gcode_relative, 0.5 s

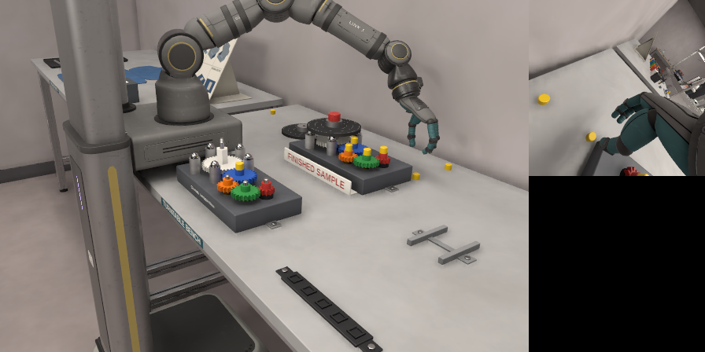R 482 -397 84, 0 0 -100, -8 -100 0, 37, tips 13 15 104, 18 64 105, 3 65 105. Base. Camera -381 -1094 457, 48 78 -40, 85 -53 0

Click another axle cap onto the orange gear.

G91 G1 X-1.8 Y-1.2 Z-45.8 A0.0 B0.0 C0.0 S37.3
